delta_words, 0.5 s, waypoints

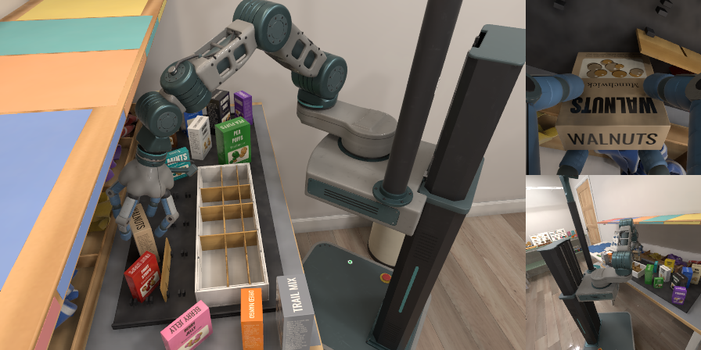R -281 593 590, -30 94 -17, -24 -25 -94, 79, tips 0 -49 158, 50 0 158, 0 49 157, -49 0 157. Base. Camera 704, -1 62 79, 100 1 0

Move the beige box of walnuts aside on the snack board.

R right 0 close 17t500510500i489500500m500491500r509500500 B500500500
